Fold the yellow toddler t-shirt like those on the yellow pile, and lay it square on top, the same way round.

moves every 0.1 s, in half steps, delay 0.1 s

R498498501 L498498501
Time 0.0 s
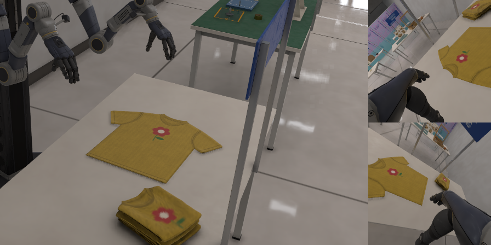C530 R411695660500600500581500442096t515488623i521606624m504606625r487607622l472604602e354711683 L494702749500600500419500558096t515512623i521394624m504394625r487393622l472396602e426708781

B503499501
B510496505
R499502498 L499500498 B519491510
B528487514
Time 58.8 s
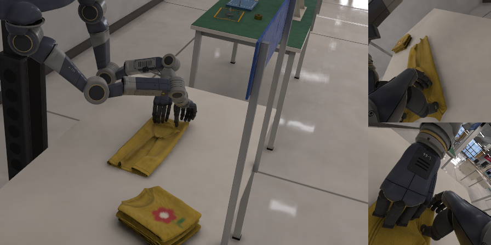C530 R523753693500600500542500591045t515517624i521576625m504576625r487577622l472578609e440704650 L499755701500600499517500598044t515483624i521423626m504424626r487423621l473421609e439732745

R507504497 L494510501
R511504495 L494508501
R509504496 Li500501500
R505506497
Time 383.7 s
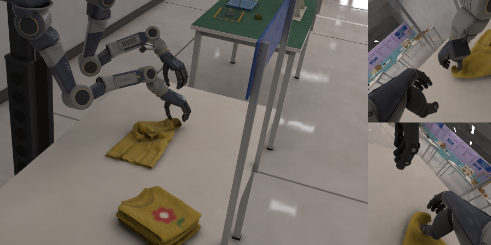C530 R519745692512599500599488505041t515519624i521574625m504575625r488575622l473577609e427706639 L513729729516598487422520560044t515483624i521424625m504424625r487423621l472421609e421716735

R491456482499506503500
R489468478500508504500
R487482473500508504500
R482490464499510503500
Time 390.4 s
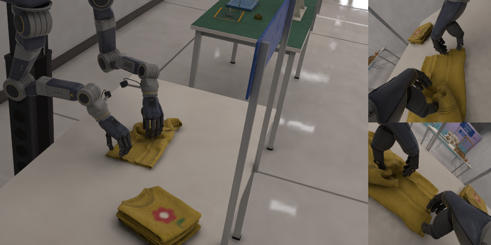C530 R466753629500600499596500471035t515522624i521572625m504572625r488573622l473575609e368712661 L491751662499600500471499596044t515483624i521424625m504424625r487423621l472421609e442716748

R501510502 L501512502
L499506503
R498500501
hold
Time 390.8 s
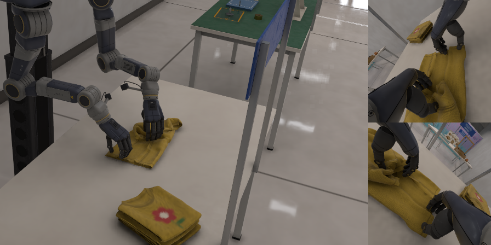C530 R466755629500600499596500471035t515522624i521572625m504572625r488573622l473575609e368712661 L491753662499600500471500596044t515483624i521424625m504424625r487423621l472421609e441716748

R498500501
Rt500503500i500496500m500496500r500496500l500496500 Lt500496500i500504500m500504500r500504500l500503500
Rm500495500r500495500l500495500 Lt500495500i500505500m500505500r500505500l500510500
Rt500504500i500496500l500495500 Li500505500m500505500
Ri500496500m500495500r500495500l500495500 Lt500496500i500505500m500505500r500505500l500504500
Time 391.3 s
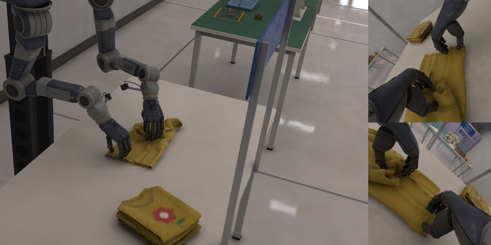C530 R466755629500600499596500471028t515525624i521568625m504567625r488569622l473570609e368712661 L491753662499600500471500596036t515479624i521428625m504428625r487427621l472429610e441716748

Rt500503500i500496500m500497500 Lt500496500i500505500m500505500r500505500l500502500
hold
Rt500503500 Lt500499500i500501500m500501500r500504500l500503500
Rt500504499i500497499m500498499r500494500l500494500 Lt501489497i500506498m500503499r500506500l500506500
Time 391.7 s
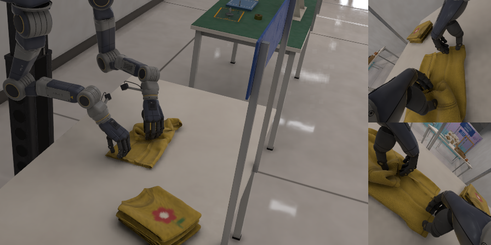C530 R466755629500600499596500471022t515527624i521564625m504565625r488565622l473567609e368712661 L491753662499600500471500596028t515476624i521433625m504433625r487432621l472431610e441716748

Rt501515496i500492498m500495499 Lt502479494i500511497m500506498
Rt502523492i499487496m500492498 Lt502479494
Rt502518494i500491497m500494498r500497500l500498500 Lt501489497r500503500l501502500
Rt501507498i500496499m500496499r500497500l500497500 Lt500500501i500501500m500502500r500503500l500503500
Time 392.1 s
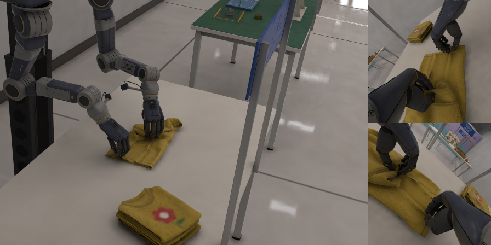C530 R466755629500600499596500471000t516545619i520556623m504558623r488559622l473561609e368712661 L491753662499600500471500596002t517457619i521442623m504438623r487438621l472436610e441716748

Rt500497502i500499501m500500501r500497500l500497500 Lt499506503i500499501m500500501r500503500l500503500
Rt499493503i500501501r500497500l500497500 Lt499507503m500500501r500503500l500503500
Rt499492503i500501501r500497500l500497500 Lt499506502i500498501r500503500l500503500
Rt499487504i500508502m500506501r500505500l500503500 Lt499505501i500499501
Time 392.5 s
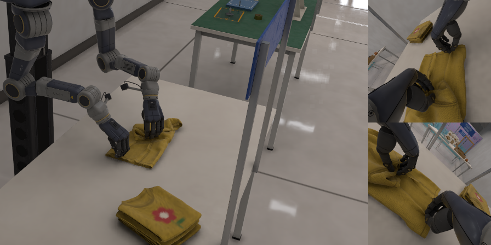C530 R466755629500600499596500471001t516541621i521556624m504558624r488556622l472558609e368712661 L491753662499600500471500596009t516464622i521441624m504438624r487441621l472440610e441716748

Rt499489503i500509502m500507501r500508500l500507500 Lt499504501i500499501r500502500
Rr500508500 Li500499501m500500501
Rr500505500l500506500 Lt500503501
hold
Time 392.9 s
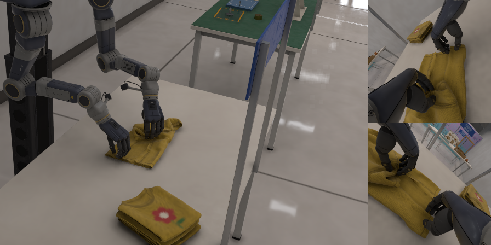C530 R466755629500600499596500471019t515530624i521564626m504564625r488564622l472565609e368712661 L491753662499600500471500596013t515467623i521440625m504438625r487443621l472441610e441716748

Rt500502500i500497500m500498500r500498500l500498500 Lt500501501m500501500r500501500l500501500
Rt500505500i500494500m500495500r500495500l500495500 Lt501492498i500505499m500503499
Lt502481494i499510497m500506498
Rt500504500i500494500m500495500r500495500l500495500 Lt503472488i499516494m500509496r500501500l501501500
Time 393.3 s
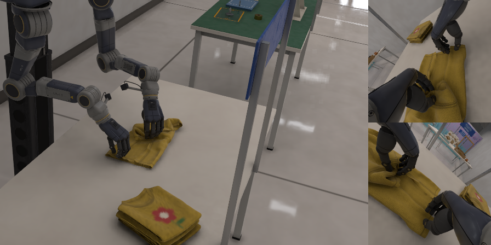C530 R466755629500600499596500471012t515534624i521560626m504561625r488560622l472562609e368712661 L491753662499600500471500596004t516461622i521444624m504441625r487444621l472442610e441716748

Rt500503500i500494500m500495500r500495500l500495500 Ll501502500
Rt500503500i500494500m500495500r500495500l500495500 Lt502481491m500505498r500502500
Rt500504500i500493499m500495500r500495500l501495500 Li499513495m500504499l500502500
Rt500504500i500493499m500495500r500495500l501495500 Lt502481491m500505499r500502500
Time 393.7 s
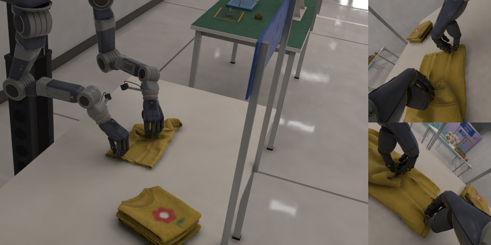C530 R466755629500600499596500471002t515537624i521553626m504555625r488555622l472556609e368712661 L491753662499600500471500596000t516456621i521444624m504445623r487446621l473444610e441716748

Rt500504500i500494499m500495500r500495500l500495500 Li499514495r500502500l500502500
Rt500505500i500495499m500495500r500495500l500495500 Lt503480490i500515494m501505498r500502500
Rt500506500m500495500r500495500l500496500 Lm501506498r500502500l500502500
Rt500507500m500496500 Lt503479490i500515494
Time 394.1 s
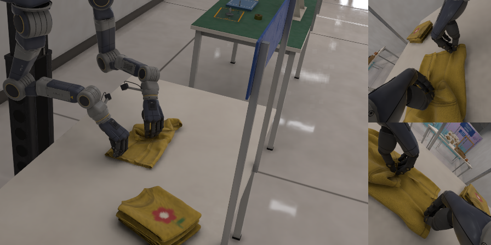C530 R466755629500600499596500471000t515539625i521549625m504549626r488549622l472550609e368712661 L491753662499600500471500596000t516456621i521445625m504446624r487448622l473446610e441716748

Rt500508499
Rt501507498i500497499m500497499 Lr500501500l500501500
Rt502518492i499491496m500494496 Lt502479490i497516494m500506498r500502500l500502500
Rt504528486i498485493m501492495
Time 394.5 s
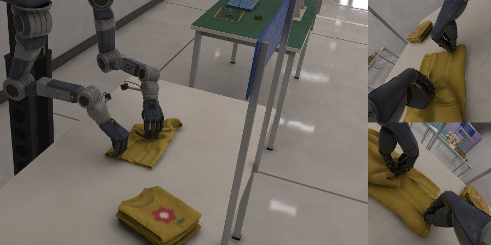C530 R466755629500600499596500471000t514543625i521548625m504547626r488547622l472549609e368712661 L491753662499600500471500596000t517456621i522445625m504447624r487449622l472447610e441716748

Rt505532484i497483492m501491495 Lt502478489
Rt505528486 Lt503477489i500517493m501506497
Rt505526486 Lr500501500l500501500
Rm502493496
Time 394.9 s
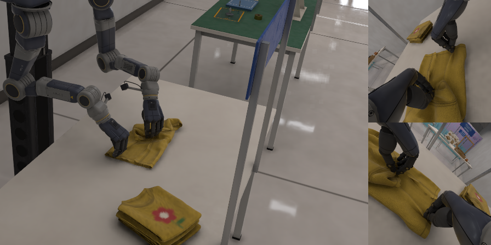C530 R466755629500600499596500471000t513551622i522545624m503545625r488546622l472549609e368712661 L491753662499600500471500596000t515456622i518445625m504447624r487450622l472449610e441716748

Li502518493m501507497
hold
Rt505522488
Lt501477488m500507497r500501500l500501500
Li496518492
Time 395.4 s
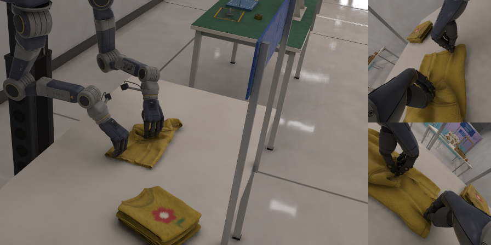C530 R466755629500600499596500471000t513551622i522545624m503545625r488546622l472549609e368712661 L491753662499600500471500596000t518456622i524445626m504449624r487452622l472450610e441716748

hold
Lt501476488
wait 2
Li497519492m501506497r501501500
hold
L498496501
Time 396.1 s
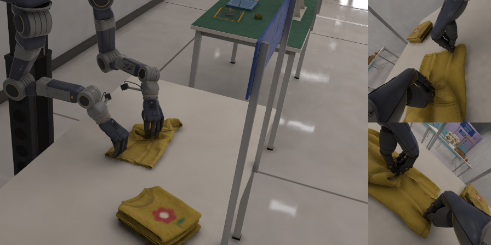C530 R466755629500600499596500471000t513551622i522545624m503545625r488546622l472549609e368712661 L491753662499600500471500596000t517455622i518444626m505449624r488452622l472450610e441716748

R498498501 L499488503499498498500l500501500
R498496501 L500478504497494499500i502520491
R498494501 L497468508497492499500
R498492501 L497462512497492499500
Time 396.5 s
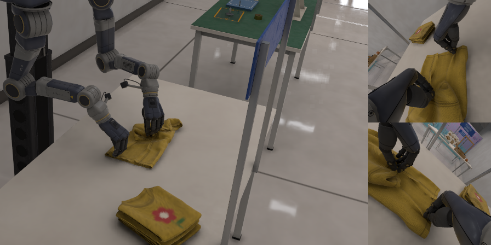C530 R466754629500600499596500471000t513551622i522545624m503545625r488546622l472549609e368712661 L491749663500600499468501595000t518455622i518444626m505449624r488453622l472451610e439716748

R498492501 L497460517497490499500m500507497
R496492502 L496460520497488499500
R496492502 L495460522496484497500
R496492502 L493462528494480496500
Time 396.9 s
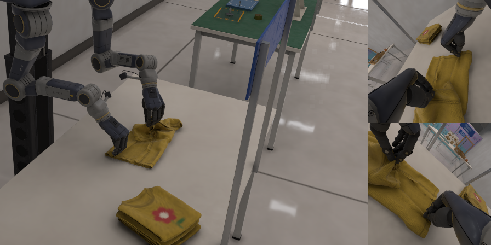C530 R466753630500600499596500471000t513551622i522545624m503545625r488546622l472549609e368712661 L491740667501600496459504591000t518455622i518444626m504450624r488453622l472451610e432717746

R498492501 L492464533494480496500
R498492501 L490468538496480495500
R498492501 L492472542496480495500e421488456
R496492502 L490476543496480497500
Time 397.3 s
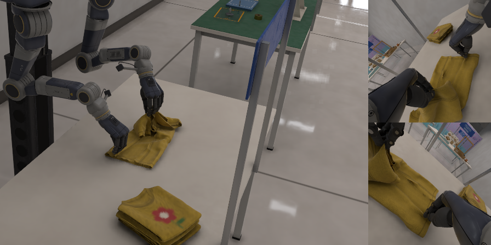C530 R466751630500600499596500471000t513551622i522545624m503545625r488546622l472549609e368712661 L490733675505600492445510583000t518455622i518444626m504450624r488453622l472451610e415716739

R496492502t502492503i499505502m501505501r500504500l500503500 L489480541496482497500
R499494503l500504500 L491484540496484497500
R499494503 L494488534496488497500
L494492525499492498500
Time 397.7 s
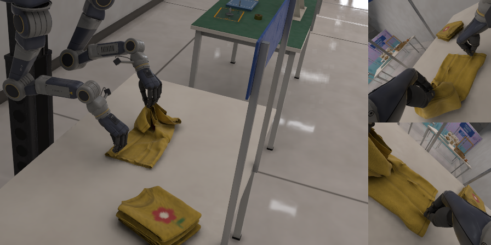C530 R466750630500600499596500471000t514550622i521549625m504548625r488550622l472552609e368712661 L488729684508599489436514575000t518455622i518444626m504450625r488453622l472451610e402711732

R498498501t502499500i500499499m500501500 L495496513500496500500
Rt502500500i500498499
Rt502499500i500499499
Rt502497501i499500500m500502500
hold
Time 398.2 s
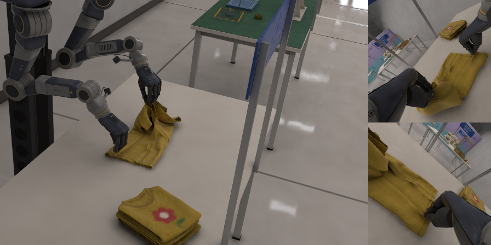C530 R466750630500600499596500471000t514550622i521548625m504548624r488550622l472553609e368712661 L488729685508599489435514574000t518455622i518444626m504450625r488453622l472451610e401711731

Rt502500500i499499499m500501500
Rt503507497i499495497m500499499
Rt503509496i499494497
Rt503505498i500496498m500499500
hold
Rt503503499i500497499m501500500
Rt502501500i499499499m500501500
hold
Rt502503499i499498499
Rt502502499i499498499
Rt502502500i500499499
Ri500498499
Rt503503499m501500500
Rt502498501i499501500m500501501
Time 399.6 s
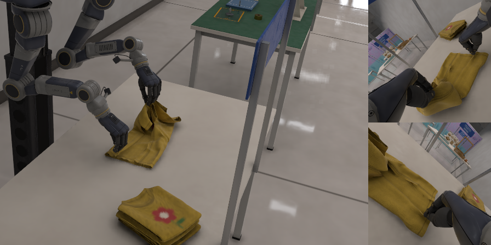C530 R466750630500600499596500471000t513550622i521548625m504548624r488550622l472553609e368712661 L488729685508599489435514574000t518455622i518444626m504450625r488453622l472451610e401711731

Rt502497501i499501500
Rt502500500i499500499m500501500
Rt502497501i500501500m500502500
Rt502499501i500500499m500501500
Rt503503499i500498499m501500500
Rt502502499
Rt502499501i499500500m500501501
Rt502502499i499498499m499500500
Rm499500500
Rt502498501i500500499m500501500
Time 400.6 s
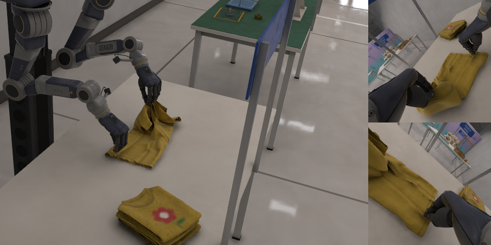C530 R466750630500600499596500471000t513550622i521548625m503548624r488550622l472553609e368712661 L488729685508599489435514574000t518455622i518444626m504450625r488453622l472451610e401711731

Rt502499501
Rt502500500m501501500
Rt502498501
hold
Rt502503499i499498499m500499500
Rt502502499i499499499m500500501
Rt502500500
Rt502499501i500500499m500501500
hold
Rt502498501i500501500
Rt502496501i500502500
hold
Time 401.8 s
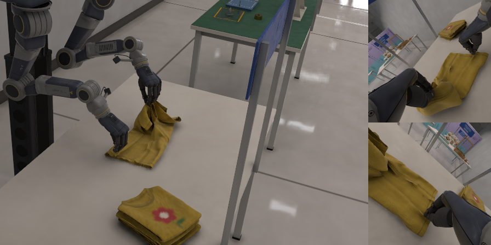C530 R466750630500600499596500471000t513549622i521547625m504548624r488550622l472553609e368712661 L488729685508599489435514574000t518455622i518444626m504450625r488453622l472451610e401711731

Rt502499501i499500500
Rt502503499i500498499m501500500
hold
Rt502501499i500499499
Rt502501500
Rt502503499i499498499m500499500
Rt502505499i499497499
Rt502501500i499499500m499500500
Rt502498501i500501500m500501500
Rt502495501i500502500m500501500
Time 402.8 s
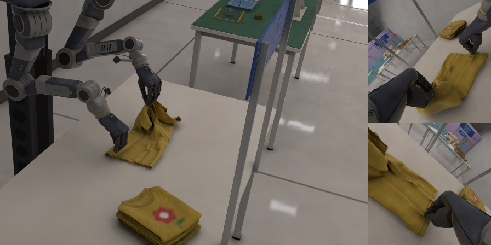C530 R466750630500600499596500471000t513550622i521548625m504549625r488550622l472553609e368712661 L488729685508599489435514574000t518455622i518444626m504450625r488453622l472451610e401711731

Rt502497501i500501500
Rt502499500i500500499
Rt502504499i499498499m500499500
hold
Rt502503499
Rt502497501i500501500m500501500
hold
Rt502499501
Rt503502500i500499500m501500500
hold
Rt502498501i500501500m500501500
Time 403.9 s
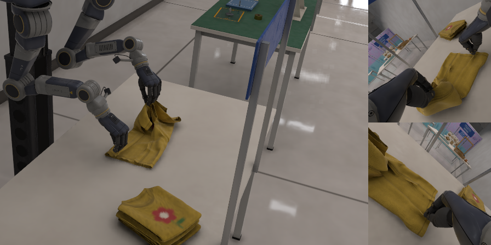C530 R466750630500600499596500471000t513550622i521548625m504549625r488550622l472553609e368712661 L488729685508599489435514574000t518455622i518444626m504450625r488453622l472451610e401711731

hold
Rt502505498i499496498m500498499
Rt503511494i499492496m501496498
Rt503513494
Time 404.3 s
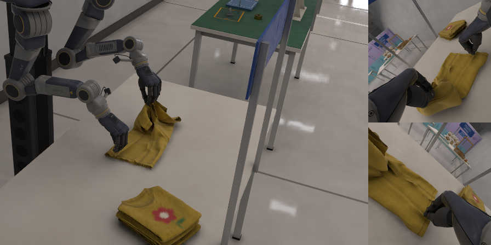C530 R466750630500600499596500471000t514552622i522547624m504549625r488550622l472553609e368712661 L488729685508599489435514574000t518455622i518444626m504450625r488453622l472451610e401711731

Rt504513493i498491496m501495498
Rt504517491i498489495m500494497
Ri498490495
Rt503514493i498491496m500495498
Rt503511494i496494497m501496498
Rt504512494i498492497
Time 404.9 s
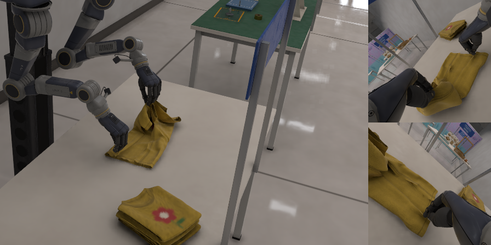C530 R466750630500600499596500471000t514554620i521547624m503549625r488550622l472553609e368712661 L488729685508599489435514574000t518455622i518444626m504450625r488453622l472451610e401711731

Rt504511495
Rt504512495i499491496
Rt503508497i499493497m501496498
Rt503506497i499494497
Rt503505497m501497498
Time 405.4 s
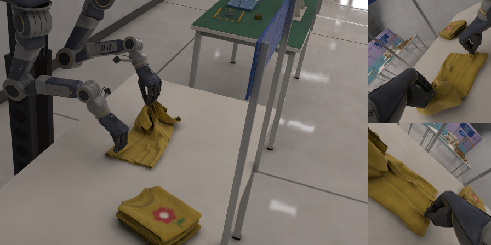C530 R466750630500600499596500471000t514553621i521547624m504550625r488550622l472553609e368712661 L488729685508599489435514574000t518455622i518444626m504450625r488453622l472451610e401711731

Rt503506497m501496498
Rt504513494i499491496m501495498
Rt504517491i499489495m501493497
Rt504514492i498490495m501494497
Rt502508496i497494497m501496498
Rt502508496m500496498
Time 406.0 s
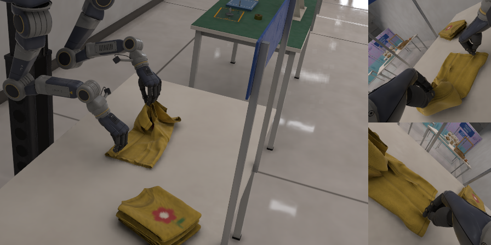C530 R466750630500600499596500471000t514555620i522546624m504549625r488550622l472553609e368712661 L488729685508599489435514574000t518455622i518444626m504450625r488453622l472451610e401711731

Rt504513493i499489495m501493496
Rt504514493
Rt504513493
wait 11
Le501502506
Le504504518
